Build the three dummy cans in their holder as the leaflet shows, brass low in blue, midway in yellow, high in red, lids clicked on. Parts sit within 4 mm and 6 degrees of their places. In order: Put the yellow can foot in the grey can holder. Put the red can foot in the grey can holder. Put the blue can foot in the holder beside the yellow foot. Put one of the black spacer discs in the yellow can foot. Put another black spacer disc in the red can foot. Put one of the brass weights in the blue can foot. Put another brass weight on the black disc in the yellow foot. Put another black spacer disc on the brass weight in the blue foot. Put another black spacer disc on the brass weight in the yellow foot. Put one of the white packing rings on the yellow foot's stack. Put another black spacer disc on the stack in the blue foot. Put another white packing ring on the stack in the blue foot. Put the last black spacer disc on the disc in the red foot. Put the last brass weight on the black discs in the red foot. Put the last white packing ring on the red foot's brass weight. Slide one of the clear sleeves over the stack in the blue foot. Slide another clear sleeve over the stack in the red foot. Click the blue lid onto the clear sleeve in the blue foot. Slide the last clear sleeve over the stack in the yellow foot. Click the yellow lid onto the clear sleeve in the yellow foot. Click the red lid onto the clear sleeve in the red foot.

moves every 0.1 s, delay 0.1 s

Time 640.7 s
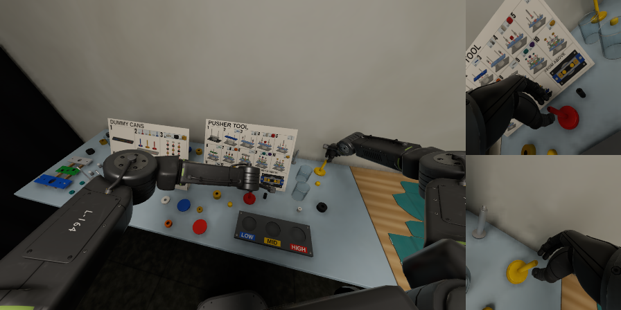C545 R618640383500600500538500592022t513522605i520557605m505557606r492534556l482533550e607563293 L520640342500600500478500402023t513479604i520443605m505443605r492466556l482467550e445570299 E491544

R498517499t500505500i500495500m500495500 L498519499t500497500i500505500m500505500e500527492
R499510498t500505500i500495500m500494500 L499512498t500497500i500506500m500505500e501519494
Rt500505500i500495500m500494500 Lt500497500i500506500m500505500e501511496
R499501498t500505500i500495500m500494500 Lt500496500i500506500m500505500
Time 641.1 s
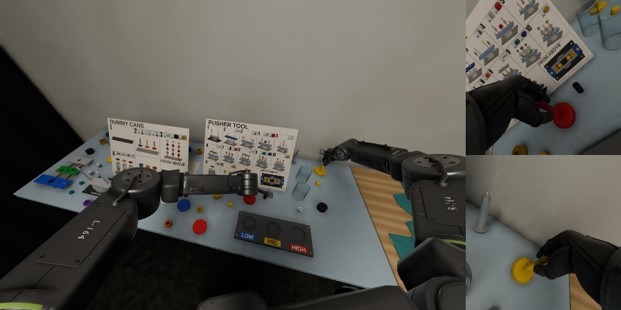C545 R618647383500600500538500592010t513528605i520551605m505551606r492534556l482533550e604566295 L520647342500600500478500402013t513475604i520449606m505449605r492466556l482467550e445580296 E491544

Rt500501500i500497500m500498500 L499500499t500496500i500506500m500505500
Rt500506498i500498499m500498498r500500499l500500499 Lt500496500i500506499m500506499
Rt500508497i499497499m500497498r500500497l501500498 Lt500497499i500503499m500502499l500500499
Rt500510497i499496498m500495498 Lt500493498i499503498m500502498r500500498l500500498
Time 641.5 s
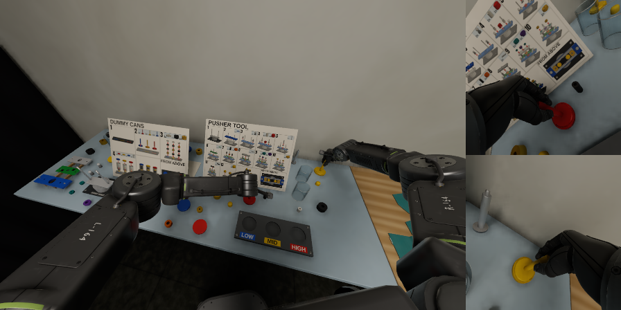C545 R618648383500600500538500592006t513529605i520548606m505548606r492534555l482533550e604567296 L520648343500600500478500402006t513473605i520455606m505454606r492466556l482467550e445582296 E491544

Rr500500497l501500498 Ll501500498
Rl500500498 Lt501491498i499504499m500504499r500500497l501500498
Rr500500498l500500498 Lt501492498l501500498
hold
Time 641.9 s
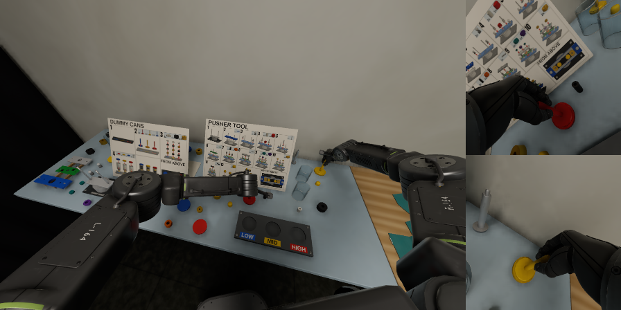C545 R618648383500600500538500592004t513531605i520548605m505547606r492534552l482533547e604567296 L520648343500600500478500402005t513472604i520455606m506454605r492466554l482467548e445582296 E491544

R498496498r500501498l500501498 L499497499m499505498r500500498l500500498
R498490498 L499492499
R498478497500498500500 L495485500
R497463496500493500500 L487478501r500499498l500499499
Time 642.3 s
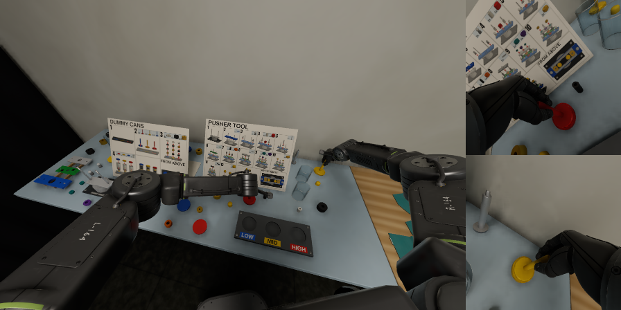C545 R618647383500600500538500592004t513531605i520548605m505547606r492534550l482534545e604567295 L520647342500600500478500402004t513472605i520456606m505454606r492466551l482467546e445581296 E491544

R492450492500488500500 L477473504
R486442486500484500500t501508498r500501499 L467469506
R476443478500482500500 L465471507e468479501
R466451469500480500500 L470478506
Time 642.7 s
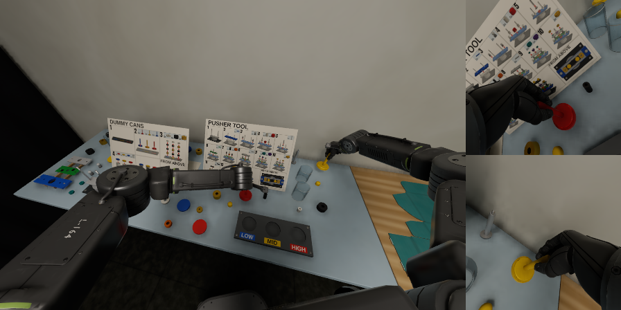C545 R616633381500600500528500596004t513531605i520548605m505547606r492535549l482534545e611559289 L513639344500600500478500402004t513472605i520456606m505454606r492466550l482466545e437577297 E491544

R457465462500480501500 L480486503
R452480457500480501500
R447491457499481501500 L496497500
R443497459499481501500
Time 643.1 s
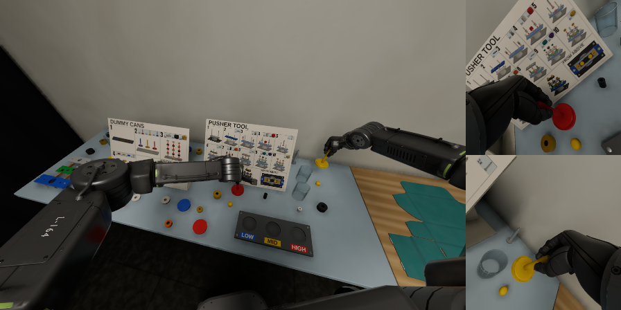C545 R604620370501600501505499600004t513531605i520548605m505547606r492535549l482534545e620555276 L506633346500600500478500402004t513472605i520456606m505454606r492465549l482466545e431572297 E491544

R439499463499480501500e505499490
R437500468499480501500e502498498
R434500474499480501500e497497508
R432501479499481501500e493498518
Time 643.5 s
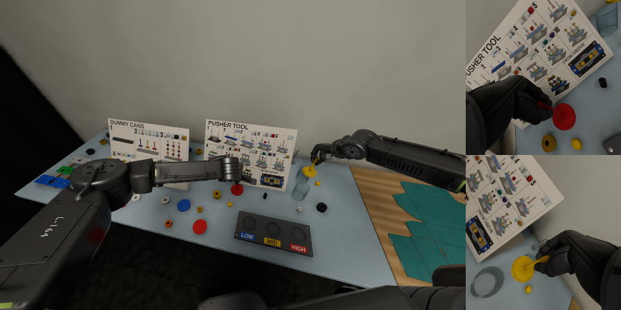C545 R584619358500600501482499598004t513531605i520548605m505547606r492535549l482534545e622556270 L505634346500600500478500402004t513472605i520456606m505454606r492465549l482466545e430572297 E491544

R431501485499481500500e487497526
R430501490500481500500e482495533
R431503494500481501500e478495537
R435505495500482501500e475496538
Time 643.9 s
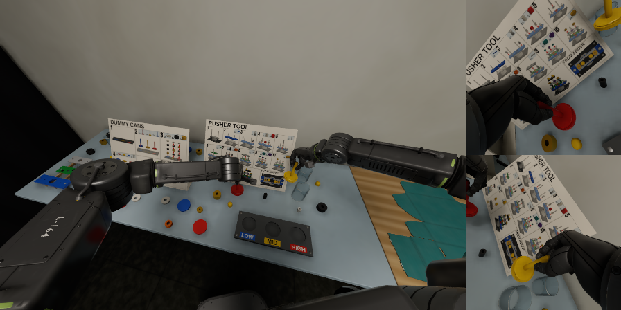C545 R561620353501600500461500592004t513531605i520548605m505547606r492535549l482534545e619555278 L506634346500600500478500402004t513472605i520456606m505454606r492465549l482466545e431572297 E491544

R446508496500485501500
R462510496
R479509497500496500500
hold
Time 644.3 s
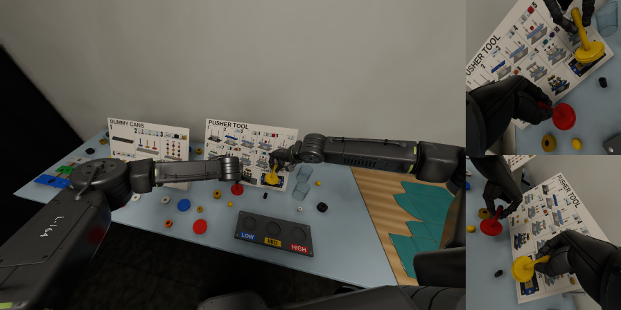C545 R542622351500600500445500583004t513531605i520548605m505547606r492535549l482534545e612553288 L506633346500600500478500402004t513472605i520456606m505454606r492465549l482466545e431572297 E491544

hold
hold
R498499499
hold
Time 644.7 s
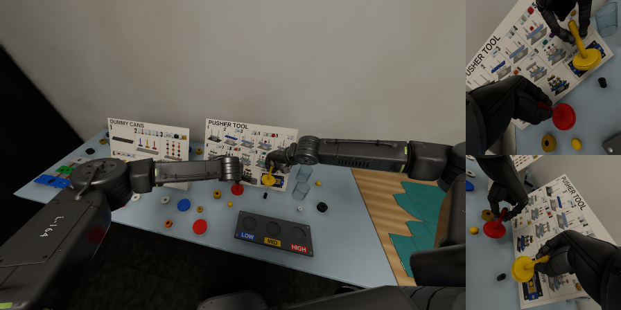C545 R540623351500600500444500583004t513531605i520548605m505547606r492535549l482534545e610554290 L506633346500600500478500402004t513472605i520456606m505454606r492465549l482466545e431572297 E491544

hold
B500502496
B499506490
B499511482
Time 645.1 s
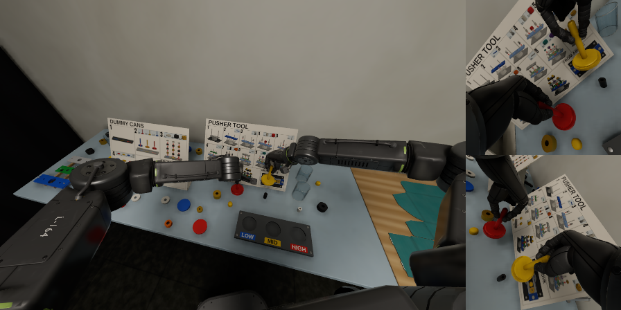C545 R540623351500600500444500583004t513531605i520548605m505547606r492535549l482534545e610554290 L506633346500600500478500402004t513472605i520456606m505454606r492465549l482466545e430572297 E491544

R498498498500500500500 B499515475
R498499498 B499519467
B499523461
B498526454
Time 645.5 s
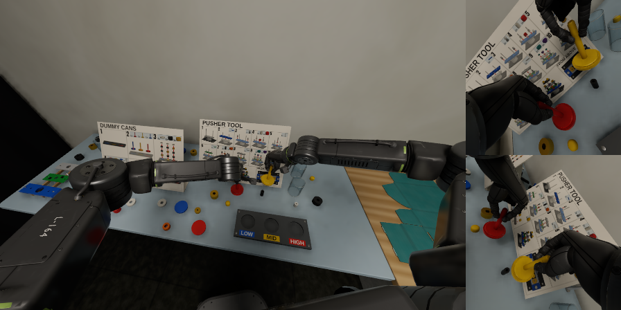C545 R540623351500600500444500583004t513531605i520548605m505547606r492535549l482534545e610554290 L505633346500600500478500402004t513472605i520456606m505454606r492465549l482466545e430572297 E491544

B498530448
B498534442
Rt501509497i499496499 B499537437
B499539433
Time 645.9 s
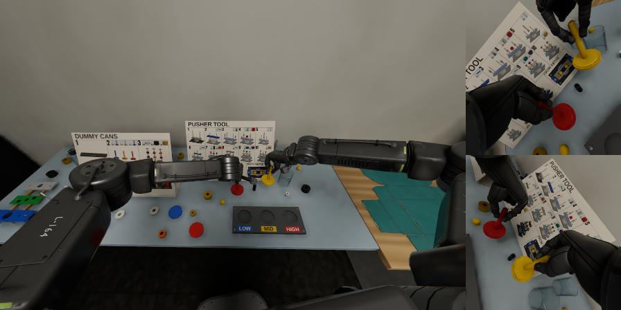C545 R540624351500600500444500583004t513531605i520548605m505547606r492535549l482534545e609554290 L505633346499600500478500402004t513472605i520456606m505454606r492465549l482466545e430572297 E491544

B499541429
B498544425
B498546421
R499498498 B499547419
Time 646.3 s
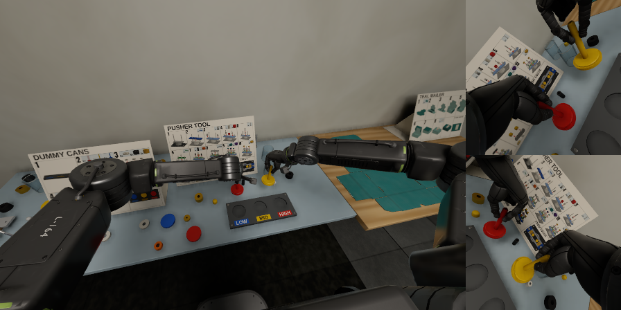C545 R540624351500600500444500583004t513531605i520548606m505547606r492535549l482534545e610554290 L506633346500600500478500402004t513472604i520456606m505454606r492465549l482466545e430572297 E491544

B499548418
B499548417
B499548416
B499549416
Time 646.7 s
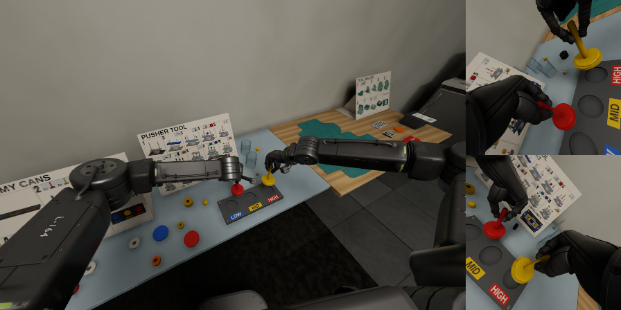C545 R540623352500600500444500583004t514531605i520548606m505547606r492535549l482534545e610554291 L506633346500600500478500402004t513472604i520456606m505454606r492465549l482466545e431572297 E491544

B499548418
B499547420
B499545422
B498544424
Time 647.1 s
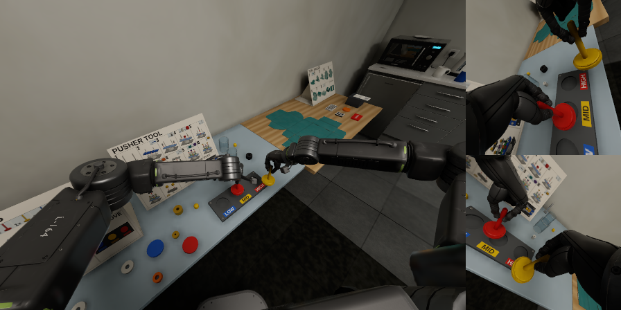C545 R540623352500600500444500583004t514531605i520548606m505547606r492535549l482534545e610554291 L506633346500600500478500402004t513472604i520456606m505455606r492465549l482466545e431572297 E491544

B498541428
B499539433
B499536438
B498533443
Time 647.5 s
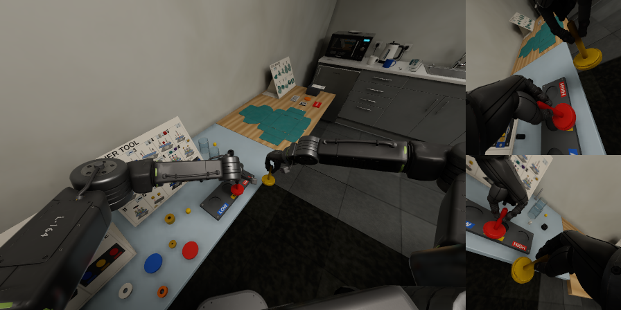C545 R540623352500600500444500583004t514531605i520548606m505547606r492535549l482534545e610554291 L506633346500600500478500402004t513472604i520456606m505455606r492465549l482466545e431572297 E491544

B498530449
B499527455
B499523461
B498518468
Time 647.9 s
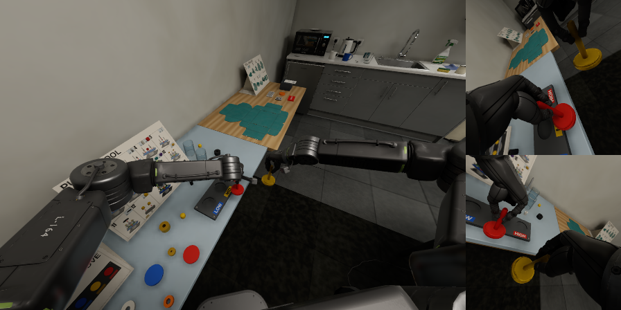C545 R540623352500600500444500583004t514531605i520548606m505547606r492535549l482534545e610554290 L506633346500600500478500402004t513472604i520456606m505455606r492465549l482466545e431572297 E491544

B499514475
B499510483
B499506490
hold
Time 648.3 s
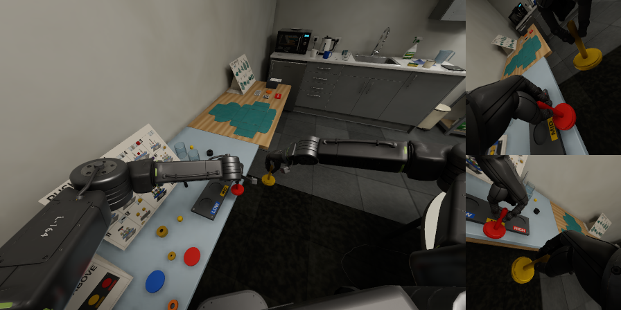C545 R540623352500600500444500583004t514531605i520548606m505547606r492535549l482534545e610554290 L506633346500600500478500402004t513472604i520456606m505455606r492465549l482466545e431572297 E491544

hold
hold
L496499504501499500500
L491499511502498500500
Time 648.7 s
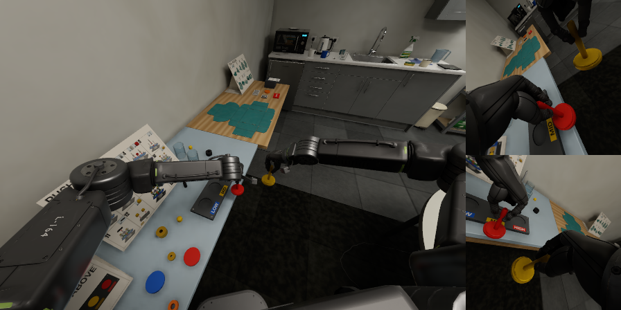C545 R540623351500600500444500583004t514531605i520548606m505547606r492535549l482534545e610554290 L506633346500600500478500402004t513472604i520456606m505455606r492465549l482466545e431572297 E491544

L483500523504495499500
L476503535505493499500
L471506545507491499500
L468509550507490499500e504505499
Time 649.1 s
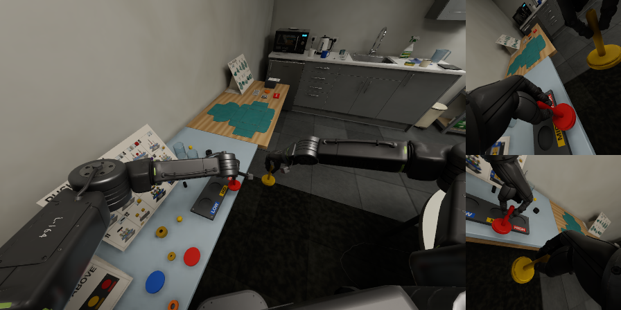C545 R540623351500600500444500583004t514531605i520548606m505547606r492535549l482534545e610554290 L501633353500600503483503402004t513472604i520456606m505455606r492465549l482466545e430573297 E491544

L468511550508490499500e509508500
L470513545507491499500e512509500
L477514532506494499500e511510500
L485514520
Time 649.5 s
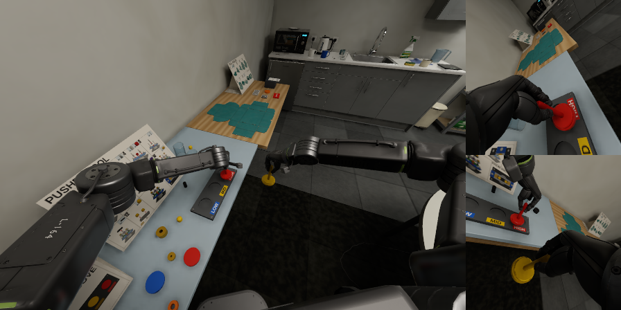C545 R540623351500600500444500583004t514531605i520548606m505547606r492535549l482534545e610554290 L491637371500599511494511401004t513472604i520456606m505455606r492465549l482466545e432575296 E491544

L492509509
hold
hold
Rt499508498
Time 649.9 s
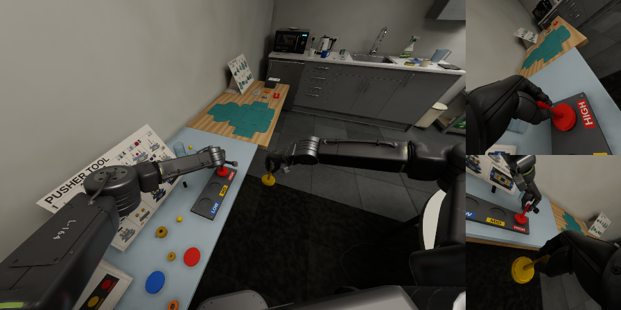C545 R540623351500600500444500583004t514531605i520548606m505547606r492535549l482534545e610554290 L487641376501599514497514401004t513472604i520456606m505455606r492465549l482466545e434577296 E491544

hold
hold
L499502500
L499504501
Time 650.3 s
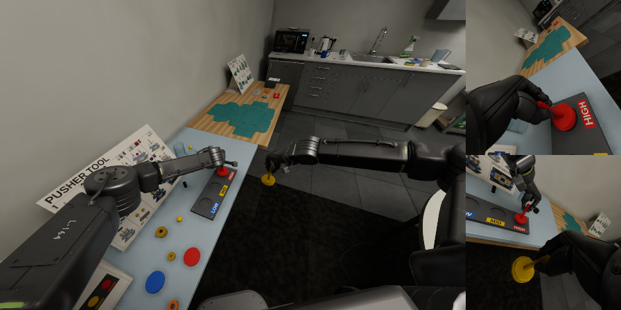C545 R540623351500600500444500583004t513531605i520548606m505547606r492535549l482534545e610554290 L487641376501599514497514401004t513472604i520456606m505455606r492465549l482466545e434577296 E491544

L499506501
L499506500
L499505498
L499504497500499500500
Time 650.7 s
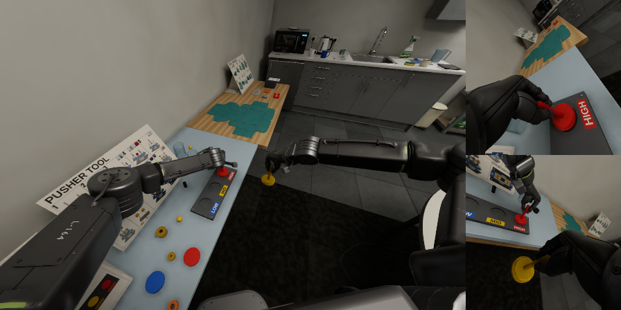C545 R540623351500600500444500583004t513531605i520548606m505547606r492535549l482534545e610554290 L487643377501599514497514401004t513472604i520456606m505455606r492465549l482466545e435578296 E491544

L499504499497499500500
L499504502494500500500
L500504504493500501500
L500503505493500500500
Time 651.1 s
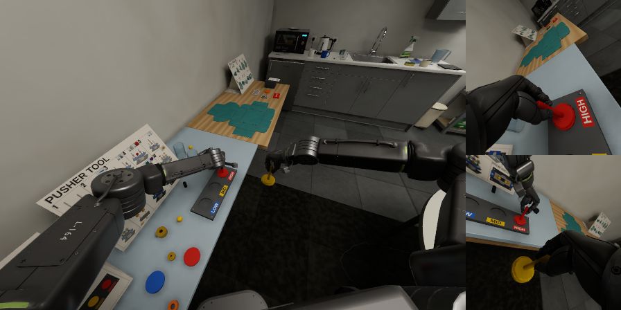C545 R540623351500600500444500583004t513531605i520548606m505547606r492535549l482534545e610554290 L487645377500599511497511401004t513472604i520456606m505455606r492465549l482466545e437579296 E491544

L500501502495500500500
hold
L499500499
Lt499493498i498504498r500499499l500500499
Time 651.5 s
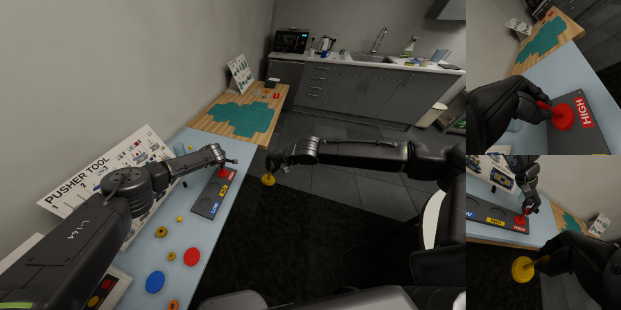C545 R540623351500600500444500583004t513531605i520548606m505547606r492535549l482534545e610554290 L487646378500600504497504400004t513472604i520456606m505455606r492465549l482466545e441579297 E491544

hold
Rt501509497
E508500
E532501
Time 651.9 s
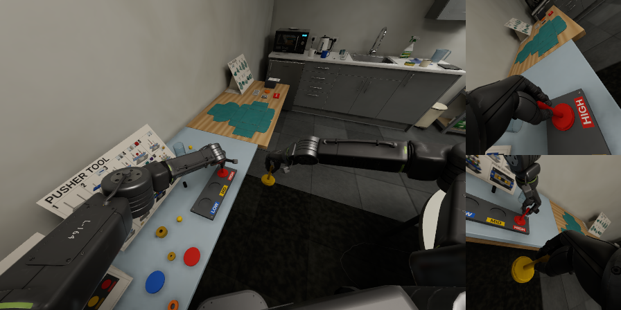C545 R540623351500600500444500583004t513531605i520548606m505547606r492535549l482534545e610554290 L488646379500600504497504400004t513472604i519456605m505455606r492465549l482466544e441579297 E491544

E565503
E597504
E618505
E622505
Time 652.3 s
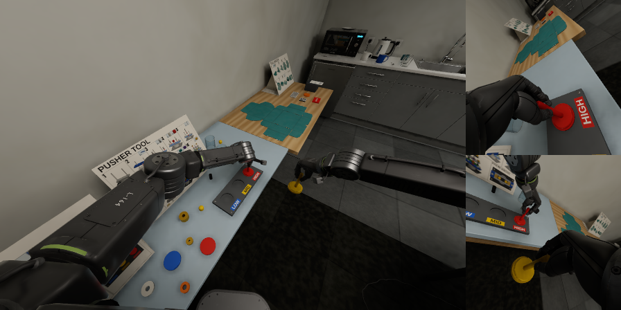C545 R573623335500600500470500595004t513531605i520548606m505547606r492535549l482534545e623553257 L531645376501600504469504405004t513472604i519456605m505455606r492465549l482466544e463579311 E507545

L498500499 E609504
E579503
hold
hold
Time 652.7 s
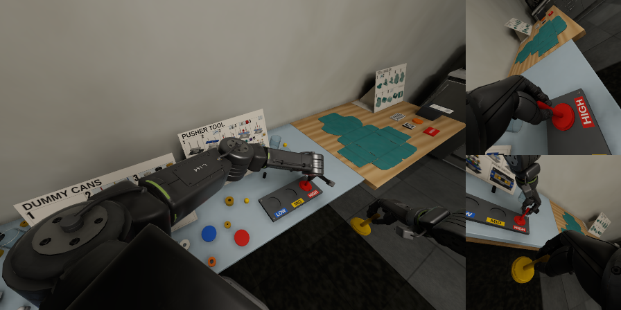C546 R612623294500600500514500599004t513531605i520548606m505547606r492535549l482534545e623553202 L591645349503600503431504427004t513472604i519456605m505455606r492465549l482466544e502578319 E533546

hold
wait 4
Lt500496499i500502500m500503499
L498499500t500499500i500501500m500501500
L498498500t500501500i500499500m500499500
